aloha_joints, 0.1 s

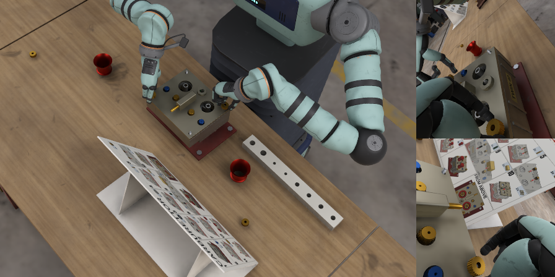R joints 50 44 -36 126 77 -107 75, 461 -99 923, 0 0 -100, 89 46 0, 20, tips 12 16 104, 13 62 105, 5 36 62. L joints 56 56 -47 136 92 -80 34, 354 68 924, 0 0 -100, -29 96 0, 13, tips 13 -20 104, 14 -54 106, 5 -38 57. Torso joints 220. Base. Camera 1057 512 2143, -42 -29 -86, -65 76 6
[0.977, 0.975, -0.826, 2.372, 1.605, -1.395, 0.598, 0.16, 0.013, -0.020, 0.104, 0.014, -0.054, 0.106, 0.005, -0.038, 0.057, 0.877, 0.769, -0.636, 2.197, 1.343, -1.862, 1.305, 0.25, 0.012, 0.016, 0.104, 0.013, 0.062, 0.105, 0.005, 0.036, 0.062, 0.220, 0.000, 0.000, 0.000]

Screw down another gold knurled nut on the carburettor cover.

[0.977, 0.975, -0.826, 2.372, 1.606, -1.395, 0.598, 0.00, 0.014, -0.033, 0.101, 0.015, -0.040, 0.103, 0.005, -0.038, 0.058, 0.877, 0.768, -0.636, 2.197, 1.343, -1.862, 1.305, 0.26, 0.013, 0.016, 0.104, 0.013, 0.062, 0.105, 0.005, 0.037, 0.062, 0.220, 0.000, 0.000, 0.000]
